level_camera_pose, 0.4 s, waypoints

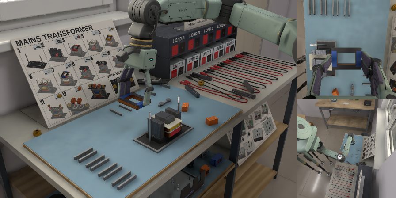R -42 390 814, -13 98 -13, -76 -1 65, 78. Base. Camera 512, 0 44 90, 100 0 0
R489598453487598487424499565078 B500500500

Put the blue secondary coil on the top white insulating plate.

R508598446488598487426500567069
